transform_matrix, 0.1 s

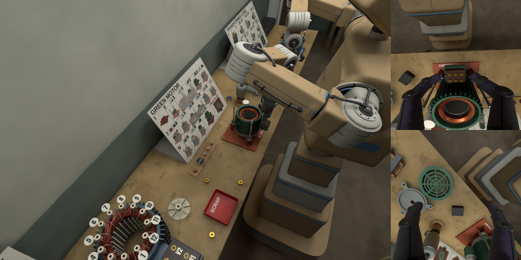R 255 -205 134, 0 -1 -100, -69 72 0, 126, tips 0 -75 146, 0 74 147. L 249 56 127, 1 0 -100, 1 100 0, 60, tips 0 39 146, 0 -38 146. Base. Camera 145 753 862, 37 -54 -76, -88 -48 -9
right matrix: -0.719 -0.695 0.001 0.255 -0.695 0.719 -0.005 -0.205 0.003 -0.005 -1.000 0.134; gripper: 0.126; thumb: 0.000 -0.075 0.146; index: 0.000 0.074 0.147
left matrix: -1.000 0.012 0.005 0.249 0.012 1.000 -0.004 0.056 -0.005 -0.004 -1.000 0.127; gripper: 0.060; thumb: 0.000 0.039 0.146; index: 0.000 -0.038 0.146
base: 0.000 0.000 0.000

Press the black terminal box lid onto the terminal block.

right matrix: -0.719 -0.695 0.001 0.254 -0.695 0.719 -0.005 -0.205 0.003 -0.005 -1.000 0.134
left matrix: -1.000 0.013 0.004 0.246 0.013 1.000 -0.003 0.057 -0.004 -0.003 -1.000 0.146
